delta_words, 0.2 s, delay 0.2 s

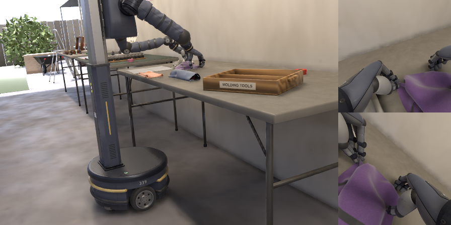R 169 270 2310, -1 100 4, 89 -1 46, 54, tips 14 12 124, 21 81 125, 4 81 126, -12 81 121, -28 82 109. L 125 249 2454, 24 91 -33, -88 7 -46, 0, tips 13 -40 125, 20 -53 126, 4 -52 126, -12 -47 122, -28 -49 109. Base. Camera 1086, -2 25 97, 100 8 0

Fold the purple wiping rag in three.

R down 5 tipaway 0 close 30t502521497i500487499m500491499r500492500l500493500 L away 1t503478492i500513495m500506496r500499500 B500500500
